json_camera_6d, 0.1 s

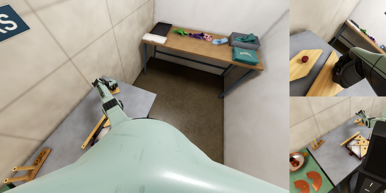R -340 -83 1042, 1 53 85, 40 -78 49, 7, tips 19 43 148, 31 70 150, 8 68 149, -13 49 75. Base. Camera 1687, 0 -53 -84
{"arm": {"position": [-0.340, -0.083, 1.042], "rotation": [-0.916, -0.335, 0.219, 0.400, -0.776, 0.487], "gripper": 0.007, "thumb": [0.019, 0.043, 0.148], "index": [0.031, 0.070, 0.150], "middle": [0.008, 0.068, 0.149], "ring": [-0.013, 0.049, 0.075]}, "base": [0.000, 0.000, 0.000]}

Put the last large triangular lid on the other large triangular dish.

{"arm": {"position": [-0.340, -0.084, 1.042], "rotation": [-0.916, -0.335, 0.218, 0.400, -0.776, 0.487], "gripper": 0.000, "thumb": [0.022, 0.063, 0.141], "index": [0.029, 0.058, 0.146], "middle": [0.007, 0.060, 0.145], "ring": [-0.013, 0.049, 0.073]}, "base": [0.000, 0.000, 0.000]}
